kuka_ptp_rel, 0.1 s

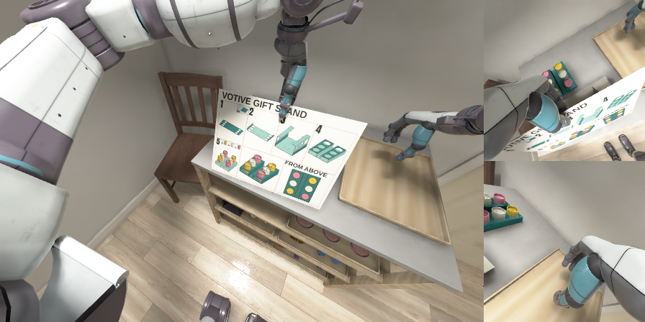R joints 126 66 -103 111 -112 53 -140, 743 -309 982, 0 0 -100, 97 22 0, 62, tips 21 17 153, 30 99 154, 6 99 155. L joints 123 40 -82 110 92 -97 71, 624 67 1099, -50 -1 -86, -86 0 50, 0, tips 22 -49 153, 29 -66 155, 6 -67 154. Torso joints 430. Base. Head 22 52. Camera 208 29 1376, 57 23 -79, 38 -93 0

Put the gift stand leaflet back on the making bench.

R: PTP_REL {A1 -0.51, A2 -0.13, A3 -0.26, A4 -0.11, A5 -0.36, A6 -0.34, A7 0.23}
R: GRIP(62.8)
L: PTP_REL {A1 -0.77, A2 -0.10, A3 -0.41, A4 -0.58, A5 -0.62, A6 0.56, A7 -0.53}
L: GRIP(0.4)
SET_torso({t1 4.0})
